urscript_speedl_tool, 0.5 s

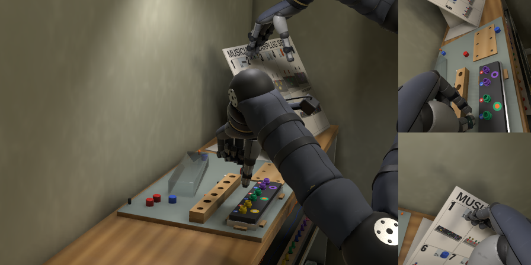R 174 187 1406, 0 100 0, -74 0 68, 96, tips 15 -12 123, 21 106 124, 4 106 125, -13 107 122, -28 104 102. L 95 371 1035, -1 100 6, 7 6 -100, 0, tips 15 -38 124, 16 -55 126, 6 -43 67, -10 -41 59, -21 -40 54. Camera 446, 1 27 96, 100 -3 0

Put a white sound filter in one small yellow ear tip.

speedl(in_tool([0.000, 0.000, 0.000, 0.00, 0.00, 0.00]), a=5) # right
rq_move(0) # right
set_thumb([0.000, 0.000, 0.000]) # right
set_index([0.000, 0.000, 0.000]) # right
set_middle([0.000, 0.000, 0.000]) # right
set_ring([0.000, 0.000, 0.000]) # right
set_little([0.000, 0.000, 0.000]) # right
speedl(in_tool([-0.013, 0.093, -0.005, 0.00, 0.00, 0.00]), a=5) # left
rq_move(255) # left
set_thumb([0.000, 0.000, 0.000]) # left
set_index([0.000, 0.000, 0.000]) # left
set_middle([0.000, 0.000, 0.000]) # left
set_ring([0.000, 0.000, 0.000]) # left
set_little([0.000, 0.000, 0.000]) # left
